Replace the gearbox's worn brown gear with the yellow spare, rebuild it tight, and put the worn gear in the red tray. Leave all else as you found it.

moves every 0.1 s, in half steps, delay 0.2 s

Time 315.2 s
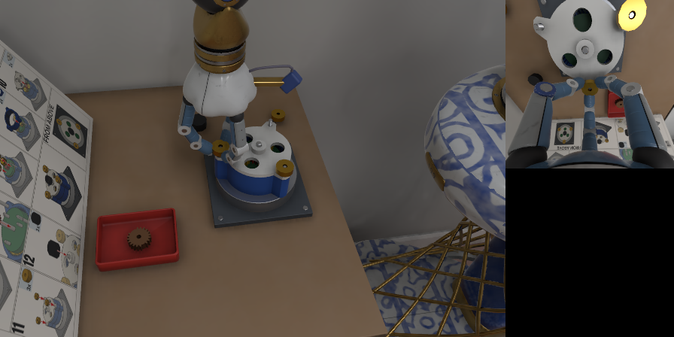C549 R492622362500600500447500415019t500482645i515508646m485508646e549501373

R500498500500614502500
R500496500500616502500i481489488m519492489
R500496500500614500500
R498498500500614500500
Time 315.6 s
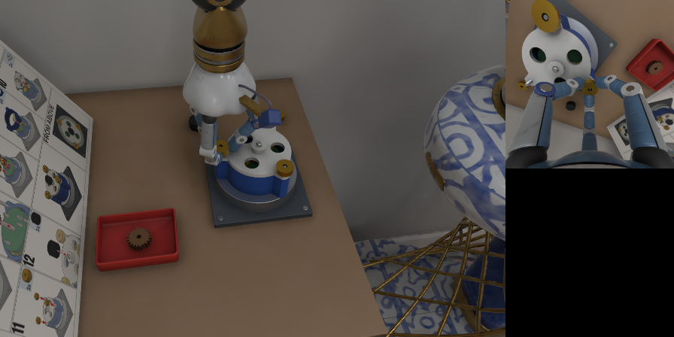C549 R492622362500600500401500488019t500482645i515508646m485508646e550500365

R498496500500616502500
R500496500500616502500
R498496500500614500500
R498496500500614500500
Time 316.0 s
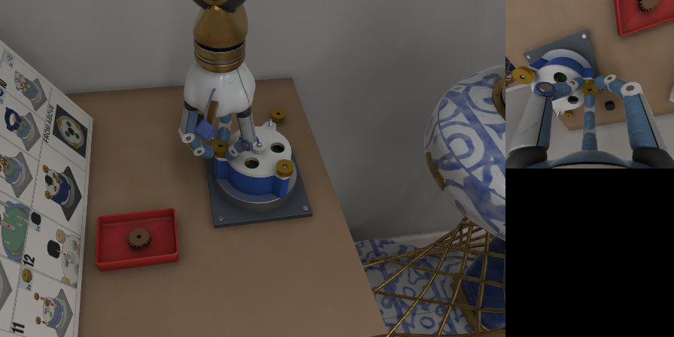C549 R492622362500600500429500570019t500482646i516508646m485508646e550501357

R498496500500614500500
R498496500500616500500
R498496500500614500500
R498496500500614500500
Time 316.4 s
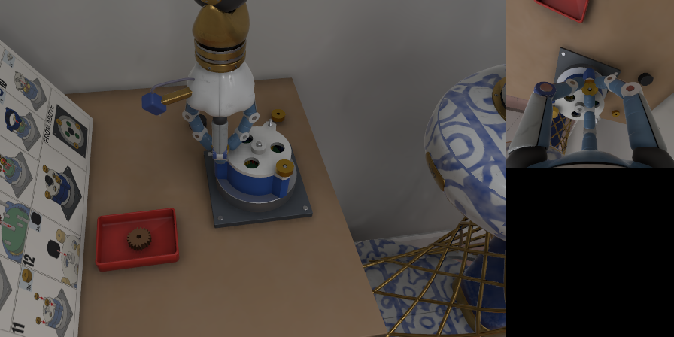C549 R492622362500600499510500600019t500482645i516508646m485508646e551502349

R500496502500614500500
R500496502502614500500
R500496502502614500500
R500496502500616500500
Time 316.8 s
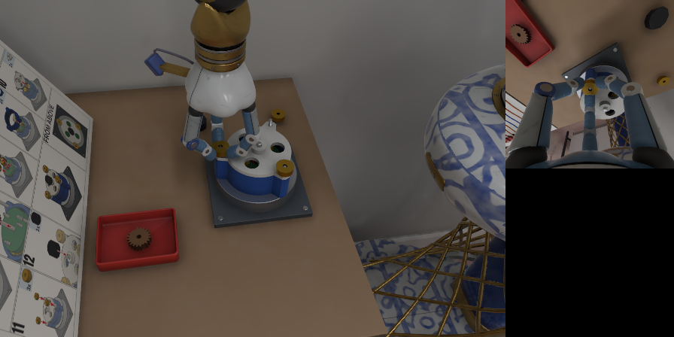C549 R492622362500600499577500564019t500483645i516508646m485509646e551505341

R500496502500608500500t500510495i484492492m514493493
R500496502500570500500t500504499i494497498m505498498
Rt500499500i501500500m499500500e501512482
R500498502500460500500t500499500m499500500
